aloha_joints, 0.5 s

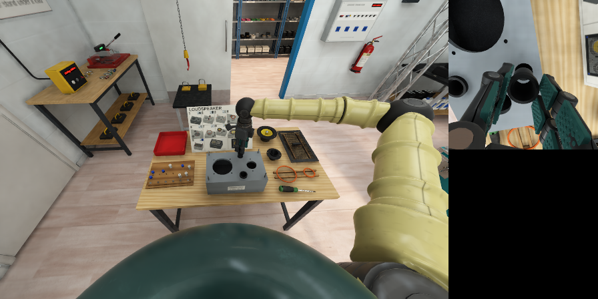R joints 95 47 79 116 -90 -82 10, 653 -143 208, 0 0 -100, 86 -51 0, 36. Torso joints 755. Base. Head -5 48. Camera 129 -8 782, 67 -6 -74, -9 -100 0
[1.655, 0.813, 1.379, 2.032, -1.577, -1.430, 0.173, 0.32, 0.755, 0.000, 0.000, 0.000, -0.087, 0.838]

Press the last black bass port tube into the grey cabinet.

[1.648, 0.808, 1.366, 2.025, -1.589, -1.418, 0.173, 0.00, 0.755, 0.000, 0.000, 0.000, -0.086, 0.838]
